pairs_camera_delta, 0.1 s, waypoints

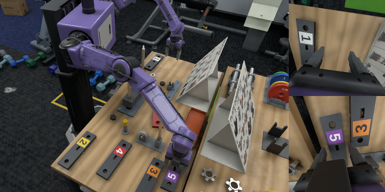R 131 302 914, -5 72 69, -91 -32 27, 67. L 191 -273 1459, -4 72 69, 87 37 -33, 72. Base. Camera 1631, 5 -72 -69

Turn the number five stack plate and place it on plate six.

R: position x=+0 y=+2 z=+2 rotation rx=+0.2 ry=-0.3 rz=+0.0 | L: position x=+0 y=+0 z=+0 rotation rx=+0.3 ry=-0.4 rz=-0.8 | base forward=+0 left=+0 turn_left=+0.0
